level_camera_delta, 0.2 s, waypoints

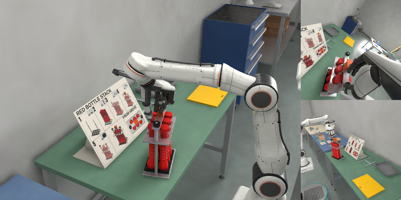R 14 727 1181, 0 100 0, 56 0 83, 41, tips 21 35 177, 34 97 178, 9 98 178, -14 57 94, -30 55 85. Base. Camera 1052, 0 49 87, 100 0 0

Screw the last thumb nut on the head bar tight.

R500501498500489500500t500500500i500500500m500500500r501500501l500500500 B500500500
